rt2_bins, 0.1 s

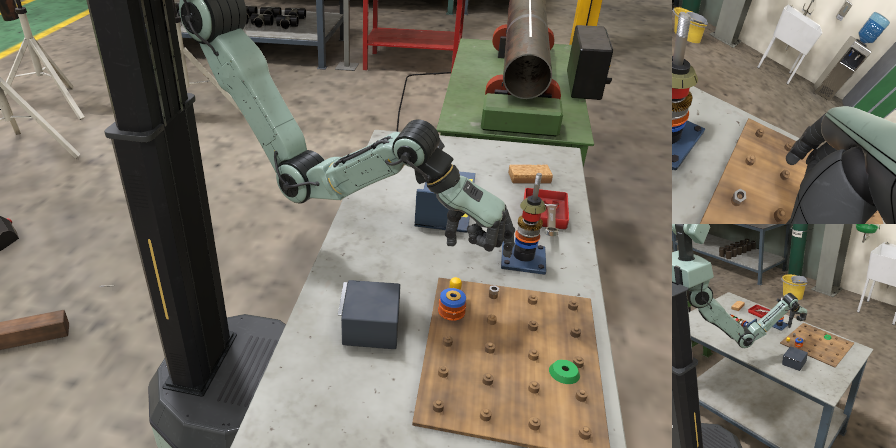R 705 -214 146, 6 9 -99, 98 -17 4, 64, tips 19 0 148, 20 113 150, 8 53 90, -13 48 79. Base. Camera 694 -1270 894, -22 80 -56, 97 25 -2

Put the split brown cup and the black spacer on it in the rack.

0 133 137 137 127 128 132 135 128 129 128 128 126 128 128 128 128 128 128 128 128 128 128
